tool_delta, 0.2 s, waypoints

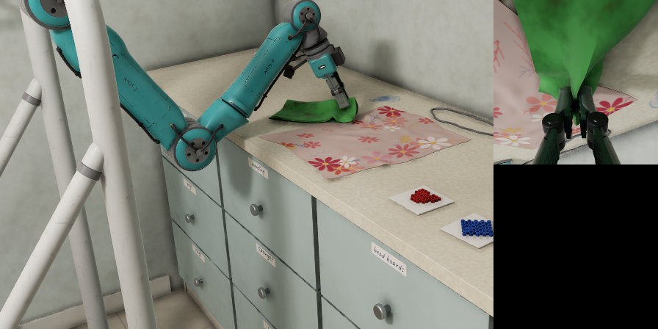R 190 550 1600, 39 92 -2, 25 -8 96, 5. Camera 600, -3 40 92, 100 9 0

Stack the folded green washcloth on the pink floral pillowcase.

R493500493499497502495
